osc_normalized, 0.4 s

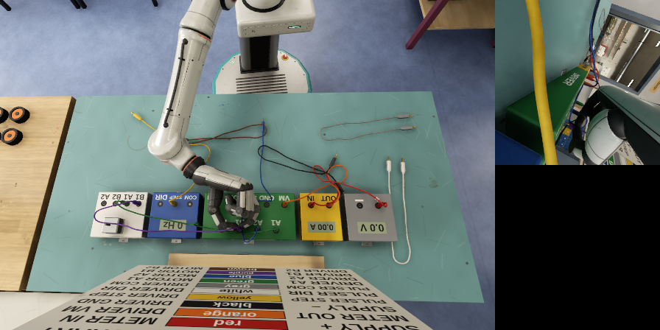R 932 -146 83, 95 13 -27, -13 99 -2, 0, tips 24 54 155, 26 78 157, 9 64 89, -14 61 80, -31 59 73. Base. Camera 983 -98 774, -32 -2 -95, 7 100 -5

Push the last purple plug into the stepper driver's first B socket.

[-0.007, -0.001, -0.021, 0.000, 0.000, 0.000, 1.00, 0.000, 0.000, 0.000, 0.000, 0.000, 0.000, 0.000, 0.000, 0.000, 0.000, 0.000, 0.000, 0.000, 0.000, 0.000, 0.000, 0.000, 0.000]
